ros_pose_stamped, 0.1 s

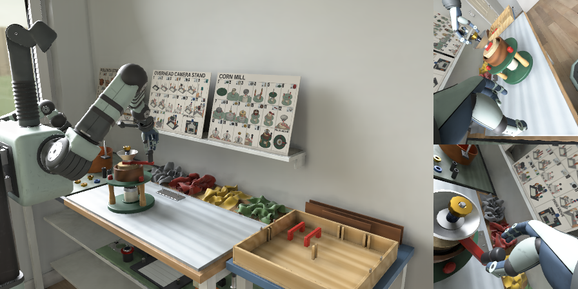R 506 -1 259, 1 0 -100, 85 53 0, 51, tips 13 8 105, 20 71 106, 5 72 105, -8 34 56. L 360 324 183, 0 1 -100, -50 87 0, 40, tips 13 -3 104, 13 -75 106, 5 -36 62, -8 -34 55. Base. Camera -376 -1211 657, 70 66 -25, 68 -73 -1
right_pose: {position: {x: 0.5057, y: -0.0011, z: 0.2589}, orientation: {x: 0.487, y: 0.873, z: 0.000, w: 0.003}}
right_gripper: {position: 0.0511}
right_thumb: {thumb_x: 0.0129, thumb_y: 0.0076, thumb_z: 0.1049}
right_index: {index_x: 0.0196, index_y: 0.0711, index_z: 0.1057}
right_middle: {middle_x: 0.0055, middle_y: 0.0716, middle_z: 0.1054}
right_ring: {ring_x: -0.0082, ring_y: 0.0337, ring_z: 0.0557}
left_pose: {position: {x: 0.3596, y: 0.3240, z: 0.1831}, orientation: {x: -0.259, y: 0.966, z: 0.003, w: 0.001}}
left_gripper: {position: 0.0400}
left_thumb: {thumb_x: 0.0128, thumb_y: -0.0033, thumb_z: 0.1044}
left_index: {index_x: 0.0126, index_y: -0.0753, index_z: 0.1057}
left_middle: {middle_x: 0.0050, middle_y: -0.0365, middle_z: 0.0624}
left_ring: {ring_x: -0.0081, ring_y: -0.0337, ring_z: 0.0555}
base: {forward: 0.0000, left: 0.0000, turn_left: 0.000}

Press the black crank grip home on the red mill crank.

right_pose: {position: {x: 0.5079, y: -0.0024, z: 0.2583}, orientation: {x: 0.487, y: 0.873, z: 0.000, w: 0.003}}
right_gripper: {position: 0.0510}
right_thumb: {thumb_x: 0.0129, thumb_y: 0.0073, thumb_z: 0.1049}
right_index: {index_x: 0.0196, index_y: 0.0707, index_z: 0.1056}
right_middle: {middle_x: 0.0055, middle_y: 0.0718, middle_z: 0.1056}
right_ring: {ring_x: -0.0082, ring_y: 0.0336, ring_z: 0.0552}
left_pose: {position: {x: 0.3598, y: 0.3239, z: 0.1831}, orientation: {x: -0.259, y: 0.966, z: 0.003, w: 0.001}}
left_gripper: {position: 0.0398}
left_thumb: {thumb_x: 0.0129, thumb_y: -0.0040, thumb_z: 0.1044}
left_index: {index_x: 0.0127, index_y: -0.0748, index_z: 0.1057}
left_middle: {middle_x: 0.0050, middle_y: -0.0364, middle_z: 0.0617}
left_ring: {ring_x: -0.0081, ring_y: -0.0338, ring_z: 0.0550}
